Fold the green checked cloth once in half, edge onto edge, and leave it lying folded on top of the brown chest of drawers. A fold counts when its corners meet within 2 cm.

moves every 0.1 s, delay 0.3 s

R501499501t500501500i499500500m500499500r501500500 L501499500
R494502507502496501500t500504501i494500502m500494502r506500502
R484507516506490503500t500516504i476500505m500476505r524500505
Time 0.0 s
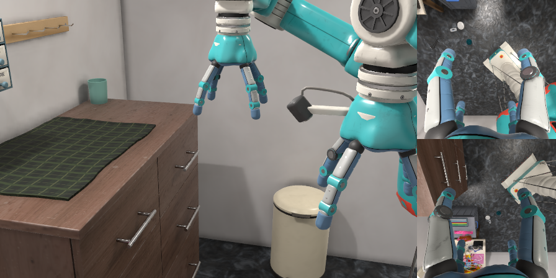C520 R510555444499600500552501415126t500427623i572500623m500572623r428500623e537515509 L547561360500600500447500585126t500573623i573500623m500427623r427500623e596520309

R477510522509487504500t500504500i496500500m500496500r504500500
R475511523509486505500t500502499i500500498m500500498r500500498
R476511524509485505500t500502497i506500496m500506496r494500496
R476511524509485505500t500501499i501500498m500501498r499500498 L501498501
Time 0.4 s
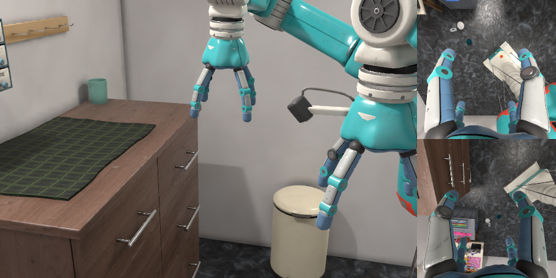C520 R505557448496600506560507420111t500436626i561500627m500561627r439500627e537516509 L547561360500600500447500585126t500573623i573500623m500427623r427500623e596520309

R476511524510485505500t500508499i492500499m500492499r508500499
R475512524510486505500t500508501i486500502m500486502r514500502
R475511524509486505500t500503500i498500500m500498500r502500500
R476511523509485505500t500507500i496500500m500496500r504500500
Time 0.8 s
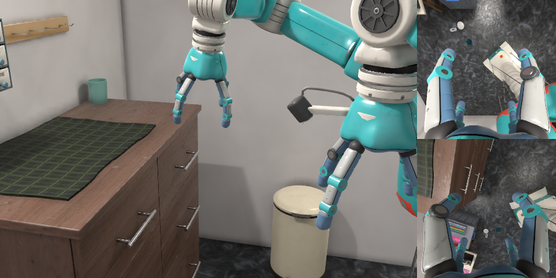C520 R494563458487598518575521437112t500438623i563500623m500563623r437500623e537518511 L547561360500600500447500585126t500573623i573500623m500427623r427500623e596520309

R477511524509485505500t500506499i493500499m500493499r507500499
R476511524509486505500t500507499i491500499m500491499r509500499
R476511524509486505500t500507499i490500499m500490499r510500499
R476511524509485505500t500507500i495500500m500495500r505500500
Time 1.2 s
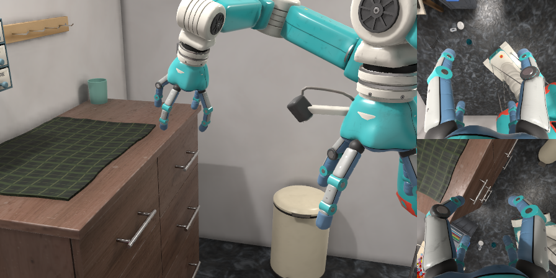C520 R483568469476593527584534458096t500446624i555500624m500555624r445500624e537520512 L547561360500600500447500585126t500573623i573500623m500427623r427500623e596520309

R476511524509485505500t500506500i495500500m500495500r505500500
R476511524509485505500t500506500i494500500m500494500r506500500
R476512524509486505500t500505500i495500500
R476512524509486505500t500505500i494500500m500494500r506500500
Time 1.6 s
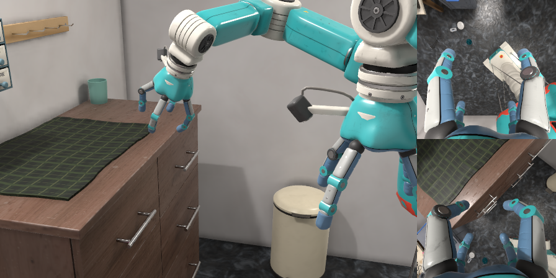C520 R472573479463587533588544482078t500454623i545500623m500546623r454500623e539522515 L547561360500600500447500585126t500573623i573500623m500427623r427500623e596520309

R476511524509485505500t500508500i492500500m500492500r508500500
R476510524509485505500t500509498i485500497m500486497r514500497
R476511524509485505500t500503500i497500500m500497500r503500500
R476511524509486505500t500504500i495500500m500495500r505500500
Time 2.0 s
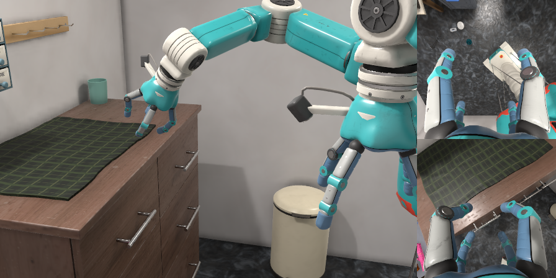C520 R461578489450580535586550508066t500461623i540500623m500540623r460500623e540524517 L547561360500600500447500585126t500573623i573500623m500427623r427500623e596520309

R476511525509486505500t500509501i495500501m500492501r508500501
R476511525509485505500i492500500m500492500r508500500
R483508518507489504500t500508498i486500496m500487496r513500496
R494503508503495502500t500502500i497500500m500498500r502500500
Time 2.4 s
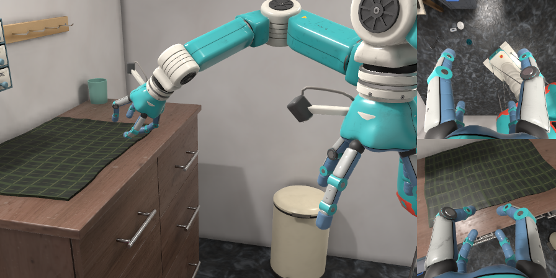C520 R449583499438571533578553533051t500467623i532500623m500532623r468500623e541526518 L547561360500600500447500585126t500573623i573500623m500427623r427500623e596520309

Rt500506498i492500497m500492497r508500497
R501498500t500515494i481500491m500480491r520500491
Rt500503499i495500499m500495499r505500499
R492505502t500496502i505500503m500505503r495500503
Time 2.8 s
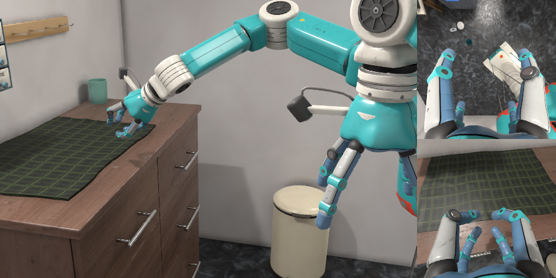C520 R443586505431566530571553547033t500476622i522500621m500522621r478500621e541527518 L547561360500600500447500585126t500573623i573500623m500427623r427500623e596520309

R480514504i512500506m500513506r487500506
R473520505499500499500t500495503i509500504
R473520505
R478518505
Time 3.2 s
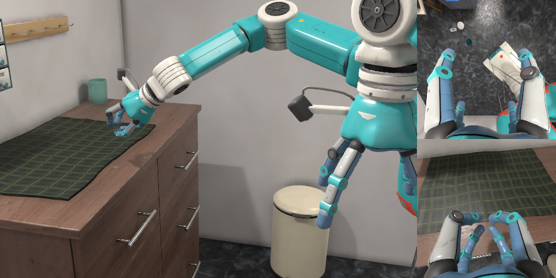C520 R441588505431566530571553547023t500480621i517500621m500516621r484500621e540528518 L547561360500600500447500585126t500573623i573500623m500427623r427500623e596520309

R482517504500500500500
R486516503
R490514502
R494513503
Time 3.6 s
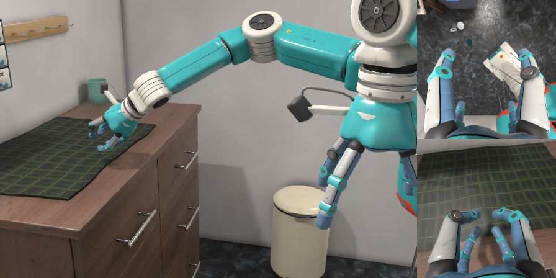C520 R430597507432567529571553546032t500477623i523500623m500523623r477500623e531534510 L547561360500600500447500585126t500573623i573500623m500427623r427500623e596520309

R496512502
R498508501
R500503500
hold
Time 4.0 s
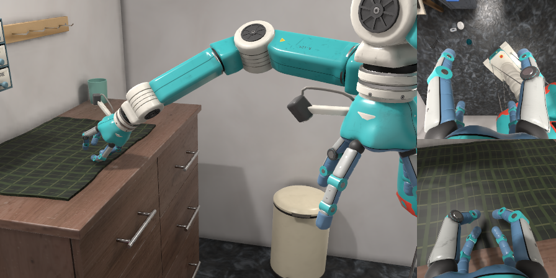C520 R425604508432567530571552546033t500477623i523500623m500523623r477500623e527539506 L547561360500600500447500585126t500573623i573500623m500427623r427500623e596520309

hold
hold
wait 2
R501497501m500501501r499500501
hold
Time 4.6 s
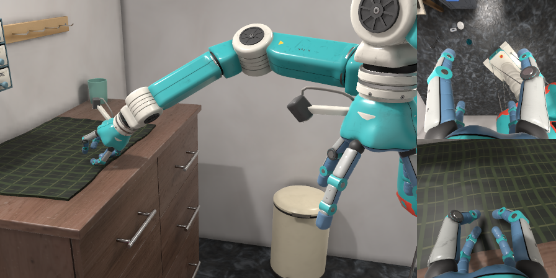C520 R425606508432567529571552546032t500477623i523500623m500523623r477500623e526540505 L547561360500600500447500585126t500573623i573500623m500427623r427500623e596520309

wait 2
R500501500
R500503501
hold
R501501500
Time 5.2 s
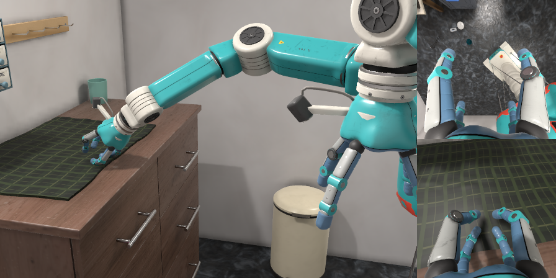C520 R425605508432567529571552546033t500477623i523500623m500524624r476500624e526540505 L547561360500600500447500585126t500573623i573500623m500427623r427500623e596520309

Rm500500499r500500499
hold
R502501500m500501500r499500500
R508499495
R515498489r498500501
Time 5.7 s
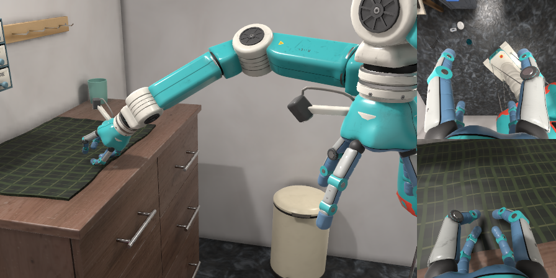C520 R425606508432567529571553546032t500477623i523500623m500522623r478500623e526541505 L547561360500600500447500585126t500573623i573500623m500427623r427500623e596520309

R519498484m500502501
R521498483m500502501r497500501
R521498483
R522498484
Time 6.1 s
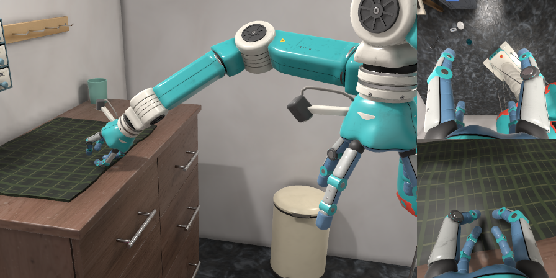C520 R429606505432567530571552546032t500477623i523500623m500522623r478500623e527539507 L547561360500600500447500585126t500573623i573500623m500427623r427500623e596520309

R522499483
R522499483
R521499483
R520497485t500497500i503500500m500504500r496500501
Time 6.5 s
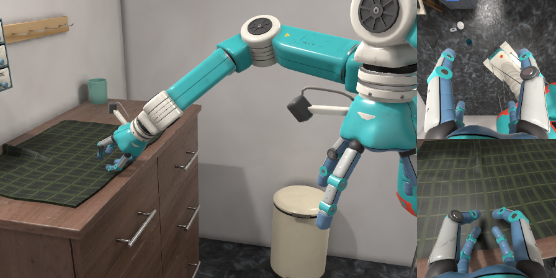C520 R438606498431567530571553546033t500477623i523500623m500523623r477500623e531536510 L547561360500600500447500585126t500573623i573500623m500427623r427500623e596520309

R513487490m500505500r495500501
R505478496m500505500
R501482500m500501500r499500500
Rm500499500r501500499
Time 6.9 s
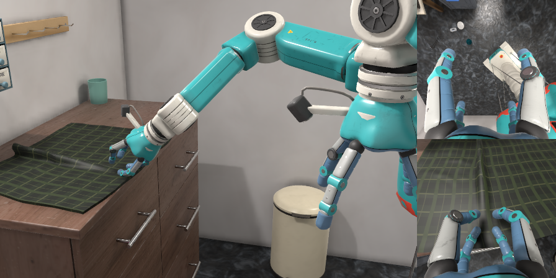C520 R446605491431567529571553546035t500476623i524500623m500525623r475500624e533534513 L547561360500600500447500585126t500573623i573500623m500427623r427500623e596520309

hold
hold
hold
R515494516501500502500t500498500i502500500m500501500r499500500
R530489532502499505500t500497500i503500500m500502500r498500500
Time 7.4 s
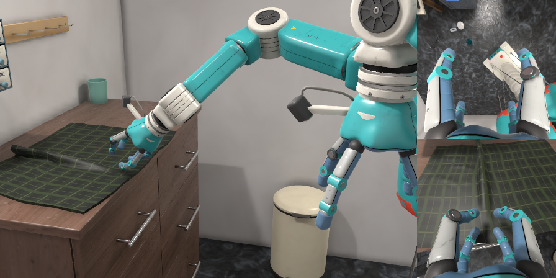C520 R447600491431567529571553546039t500474623i526500623m500526623r474500623e535532514 L547561360500600500447500585126t500573623i573500623m500427623r427500623e596520309

R536489541503498507500
R534495541503498506500t500499500r498500500
R530500542503498506500
R529503543502498506500
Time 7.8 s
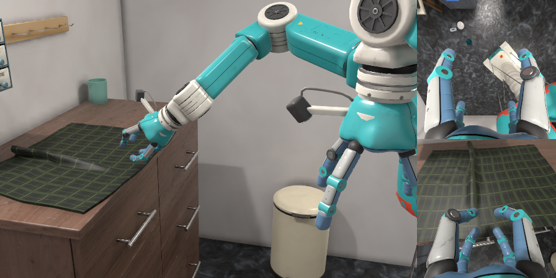C520 R455597499428563530568555548042t500472623i527500623m500527623r473500623e541529519 L547561360500600500447500585126t500573623i573500623m500427623r427500623e596520309

R528505545502498506500e530491512
R527507545502498505500
R524509544502498505500
R523510543503498505500 L500499500
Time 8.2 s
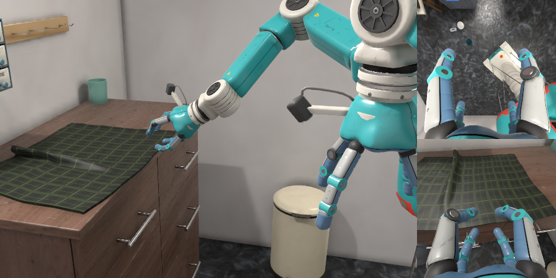C520 R467598518422555530562559552043t500472623i529500623m500528623r471500623e556522527 L547561360500600500447500585126t500573623i573500623m500427623r427500623e596520309

R521510540502498505500
R518510536501499504500
R516511534501499503500
R514512532501499503500
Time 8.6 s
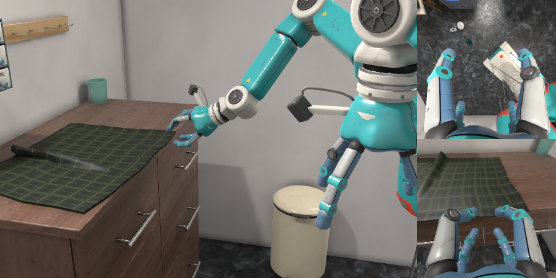C520 R477602536417548529555562556043t500472623i529500623m500528623r471500623e565520530 L547561360500600500447500585126t500573623i573500623m500427623r427500623e596520309

R512513531501499503500e484505496
R511512528501499503500e479505494
R507507517
R503501506
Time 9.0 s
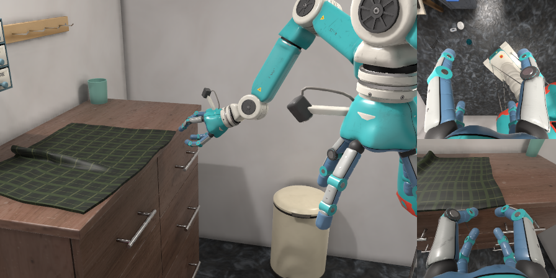C520 R484608550414543529551564557043t500472623i529500623m500528623r471500623e566522531 L547561360500600500447500585126t500573623i573500623m500427623r427500623e596520309

hold
hold
hold
hold
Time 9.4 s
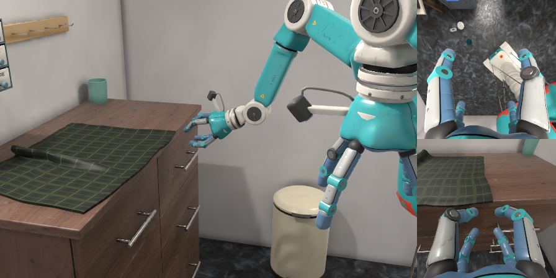C520 R486610557413541528550564558043t500472623i529500623m500528623r471500623e560523529 L547561360500600500447500585126t500573623i573500623m500427623r427500623e596520309

R492484502499502496500t500501500i499500500m500499500r502500500
R483470503497504492500t500503500i497500500m500498500r503500500
R477470504496504490500t500506498i492500497m500491497r508500497
R473480504496503490500t500503500i497500500m500497500r503500500
R470488504496502490500t500505498i493500498m500493498r507500498
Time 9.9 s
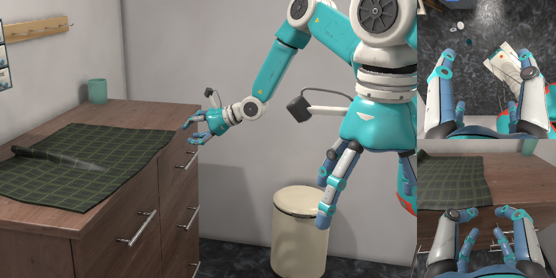C520 R483606557416545530553563556043t500472623i528500623m500528623r472500623e562522530 L547561360500600500447500585126t500573623i573500623m500427623r427500623e596520309

R471493503496502491500t500510496i486500494m500486494r514500494
R477496502497502493500t500501500i498500500m500498500r501500500
R485499502498502496500t500505499i493500498m500492498r507500498
R490501502498501497500t500495503i508500504m500508504r492500504
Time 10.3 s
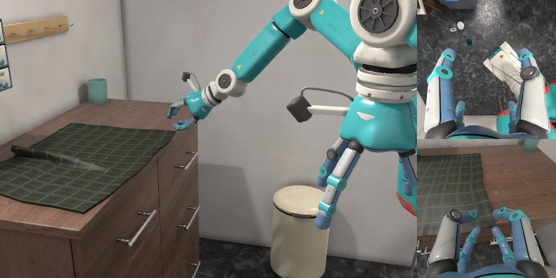C520 R472599559425559530565557551031t500477622i522500622m500522622r478500622e563518528 L547561360500600500447500585126t500573623i573500623m500427623r427500623e596520309

R492500502498501498500t500496502
R492500503499502498500
R492501502499501498500i503500501
R492503502499501498500
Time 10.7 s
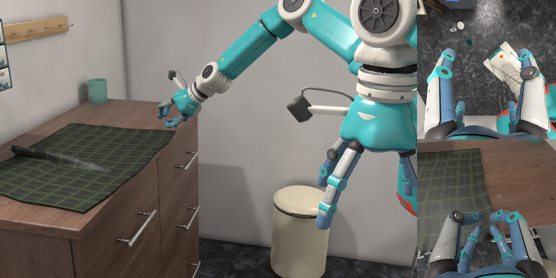C520 R465599559430565529569554548024t500480622i518500621m500517621r482500621e555519525 L547561360500600500447500585126t500573623i573500623m500427623r427500623e596520309

R490505503
R490507504
R491510504e499520507
R494511503e505523513
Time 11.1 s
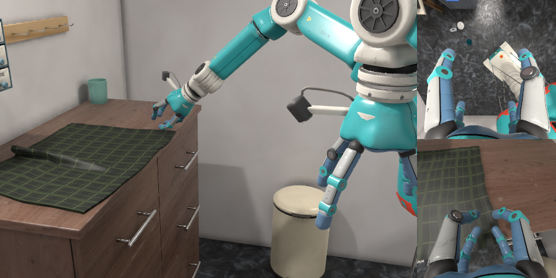C520 R461600560432567530571552546032t500477623i523500623m500523623r477500623e551520522 L547561360500600500447500585126t500573623i573500623m500427623r427500623e596520309

R497509503e507518512
R499503501e502508504
hold
hold
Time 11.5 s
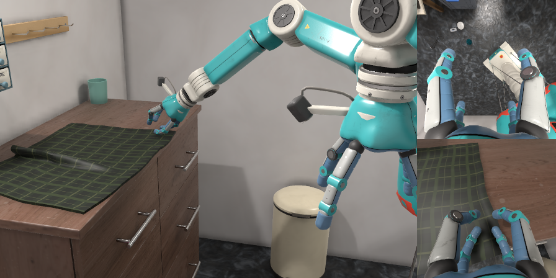C520 R458605561432567530572552546033t500477623i523500623m500523623r477500623e550527525 L547561360500600500447500585126t500573623i573500623m500427623r427500623e596520309

R504499499
R509500497
R512500495 Le501500500
R514499496
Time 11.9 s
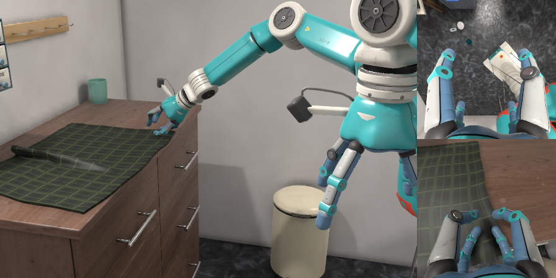C520 R457606560432567529572552546033t500477623i523500623m500523623r477500623e550529526 L547561360500600500447500585126t500573623i573500623m500427623r427500623e596520309

R514501495
R513496495t500498500i502500500m500503500r497500500e506490498
R511491499m500504500
R510483501t500497500i503500500m500505500r495500501
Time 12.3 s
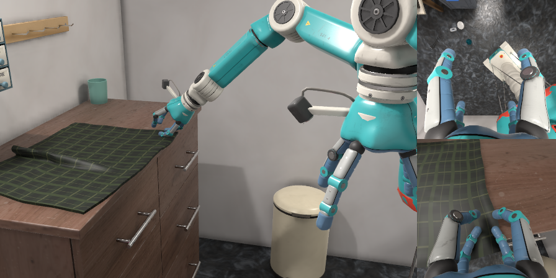C520 R462606559432567530572552547032t500477623i523500623m500522623r477500623e550525525 L547561360500600500447500585126t500573623i573500623m500427623r427500623e596520309

R508482501501499502500
R509492500502498503500i502500500m500502500r498500500
R509497499502498504500
R510497500502499505500t500499500i502500500r499500500
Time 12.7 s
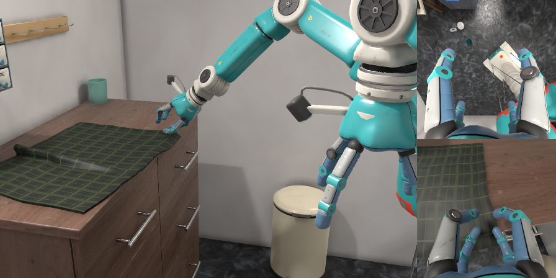C520 R466602559431566530571553546038t500474623i525500623m500526623r474500623e552519523 L547560360500600500447500585126t500573623i573500623m500427623r427500623e596521309

R514496500503498508500r499500500
R520498500505496512500t500498500i502500500m500502500r498500500
R524503499506495514500
R525507498506495514500m500501500r499500500
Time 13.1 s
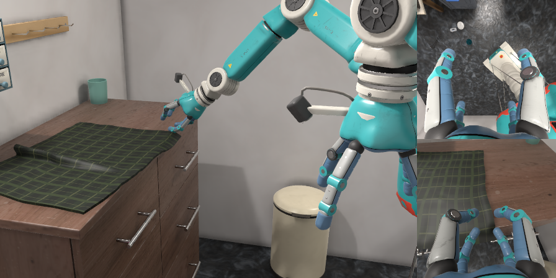C520 R470600559426560530566556549040t500473623i527500623m500527623r473500623e557518525 L547561360500600500447500585126t500573623i573500623m500427623r427500623e596521309

R523510496503497510500
R521512497
R520515498
R517518497501500500500
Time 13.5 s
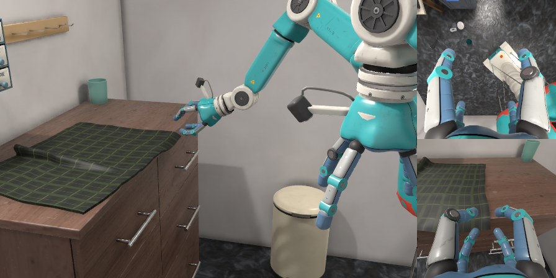C520 R480602558414543529551564558044t500472623i528500623m500528623r472500623e561518528 L547561360500600500447500585126t500573623i573500623m500427623r427500623e596521309

R511514498
hold
hold
hold
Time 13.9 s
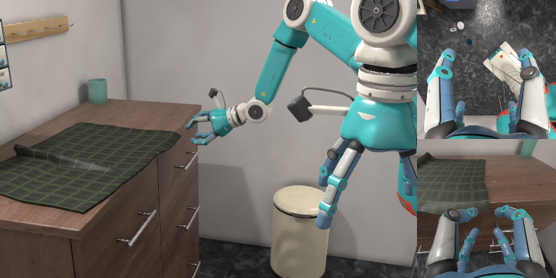C520 R487609557413541529550564558044t500471623i528500623m500528623r472500623e559521528 L547561360500600500447500585126t500573623i573500623m500427623r427500623e596521309

R491502500
R483504500
R479505500
R479504501
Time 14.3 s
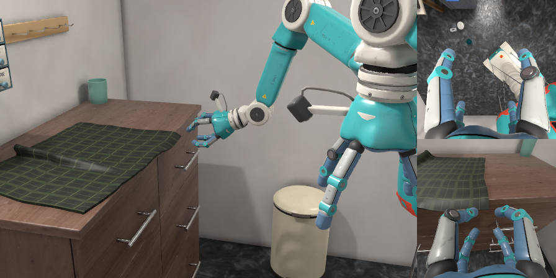C520 R488610557413541529550564558044t500471623i528500623m500528623r472500623e559522528 L547561360500600500447500585126t500573623i573500623m500427623r427500623e596521309

R479502503
R481501504
R488501503
hold
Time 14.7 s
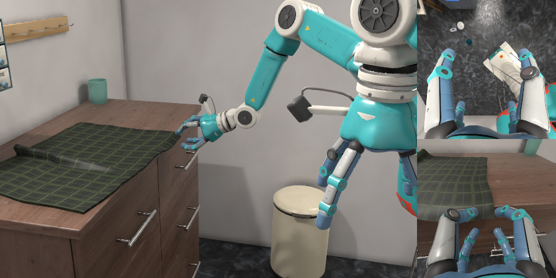C520 R478612557413541529550564558044t500471623i528500623m500528623r472500623e554526527 L547561360500600500447500585126t500573623i573500623m500427623r427500623e596521309

hold
R501498500t500503500i497500500m500497500r503500500
R501498500t500507498i490500497m500490497r510500497
Rt500503500i497500500m500497500r503500500
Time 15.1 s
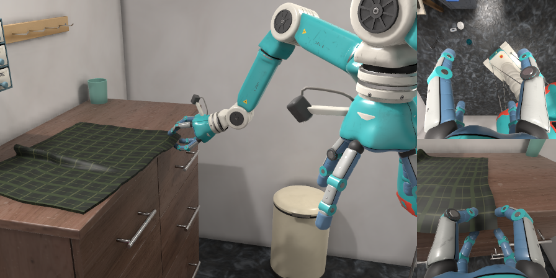C520 R474613558413541529550564558044t500471623i528500623m500528623r472500623e552528527 L547561360500600500447500585126t500573623i573500623m500427623r427500623e596521309

Rt500508497i489500496m500489496r511500496
Rt500501501i500500502m500500502r500500502
R500498500t500505498i493500498m500493498r507500498
Rt500499501i503500502m500503502r497500502
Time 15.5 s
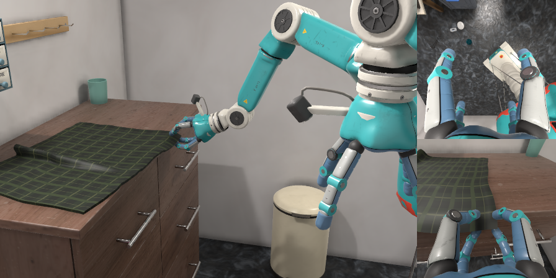C520 R474613558413541529550564558033t500476623i523500622m500523622r477500622e552528527 L547561360500600500447500585126t500573623i573500623m500427623r427500623e596521309

R501498500t500499501
Rt500501502i501500502m500500502r500500502
R501498501t500502500i496500499m500496499r504500499
Rt500512494i481500491m500481491r519500491
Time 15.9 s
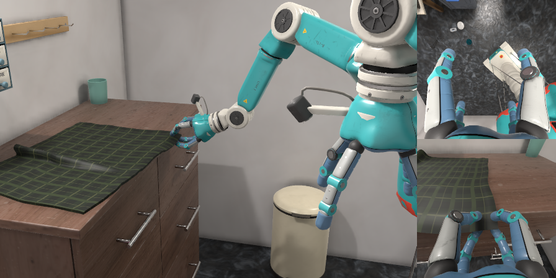C520 R474612558413541529550564558027t500480622i519500622m500519622r481500622e552528527 L547561360500600500447500585126t500573623i573500623m500427623r427500623e596521309

R500498500t500505498i493500497m500494497r506500497
R500498500t500512494i485500492m500485492r515500492
Rt500517490i477500484m500477484r522500485
R501498500t500522485i470500476m500470476r528500477
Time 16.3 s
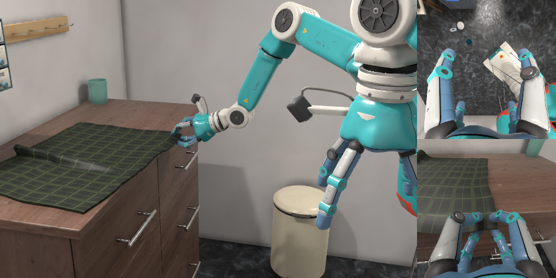C520 R474612558413541529550564558013t500485620i512500619m500512619r488500619e552528527 L547561360500600500447500585126t500573623i573500623m500427623r427500623e596521309

R501497500
Rt500520486r526500479
hold
hold
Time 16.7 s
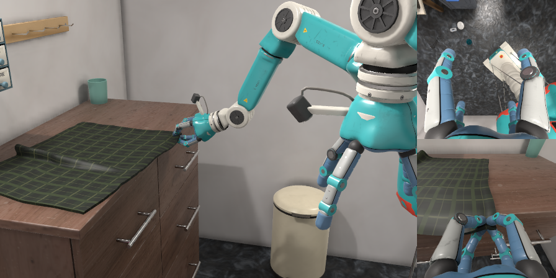C520 R474612558413541529550564558005t500490619i508500618m500508618r493500617e552528527 L547561360500600500447500585126t500573623i573500623m500427623r427500623e596521309

Rr526500478
R500498501
R500497501i472500477m500472477
hold
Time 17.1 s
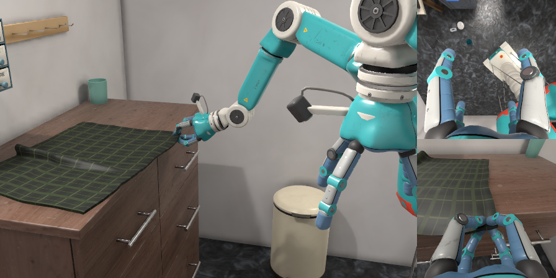C520 R474612558413541529550564558004t500490619i508500618m500508618r493500617e553527527 L547561360500600500447500585126t500573623i573500623m500427623r427500623e596521309

hold
Rt500520485i472500476m500472476
R501499500
hold
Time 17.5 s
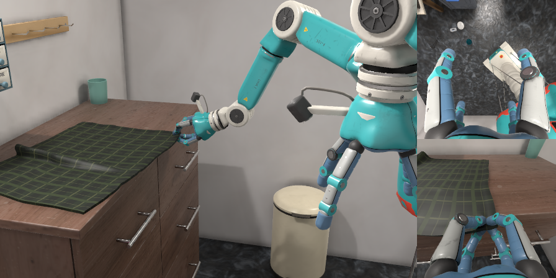C520 R474611558413541529550564558004t500490619i508500618m500508618r493500617e553527527 L547561360500600500447500585126t500573623i573500623m500427623r427500623e596521309

hold
hold
hold
hold
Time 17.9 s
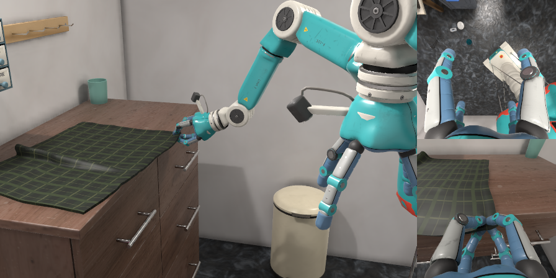C520 R474611558413541529550564558004t500491619i508500618m500508618r493500617e553527527 L547561360500600500447500585126t500573623i573500623m500427623r427500623e596521309

hold
hold
hold
hold
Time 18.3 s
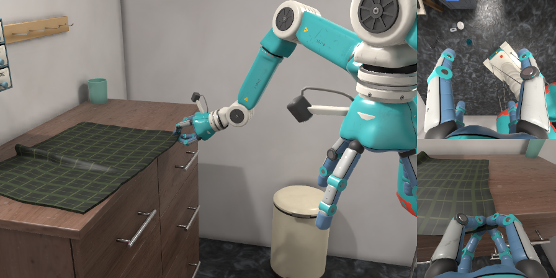C520 R474611558413541529550564558004t500491619i508500618m500508618r493500617e553527527 L547561360500600500447500585126t500573623i573500623m500427623r427500623e596521309

hold
hold
hold
hold
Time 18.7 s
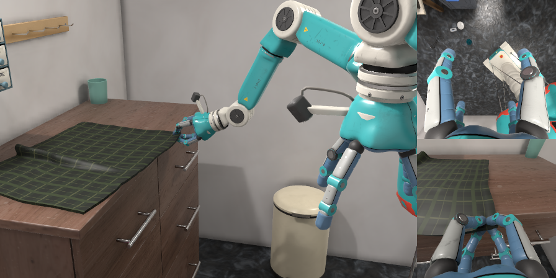C520 R474611558413541529550564558004t500491619i508500618m500508618r493500617e553527527 L547561360500600500447500585126t500573623i573500623m500427623r427500623e596521309

hold
hold
hold
hold
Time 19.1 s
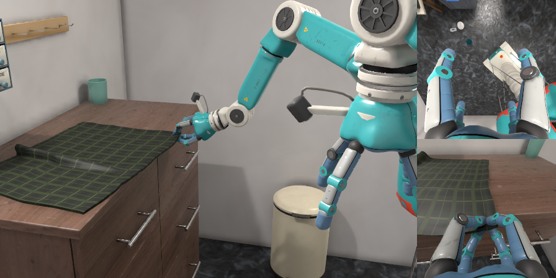C520 R474611558413541529550564558004t500491619i508500618m500508618r493500617e553527527 L547561360500600500447500585126t500573623i573500623m500427623r427500623e596521309

hold
hold
hold
hold
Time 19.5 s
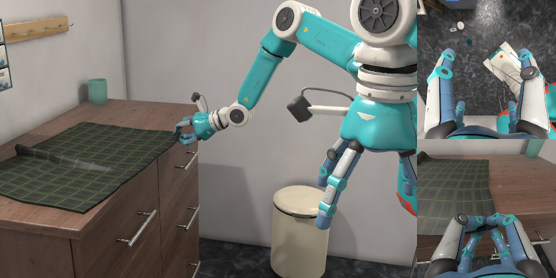C520 R474611558413541529550564558004t500491619i508500618m500508618r493500617e553527527 L547561360500600500447500585126t500573623i573500623m500427623r427500623e596521309

hold
hold
hold
hold
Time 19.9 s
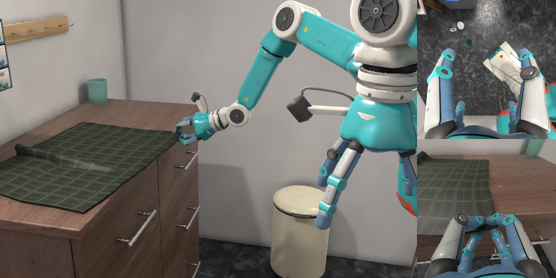C520 R474611558413541529550564558004t500491619i508500618m500508618r493500617e553527527 L547561360500600500447500585126t500573623i573500623m500427623r427500623e596521309

hold
hold
hold
hold
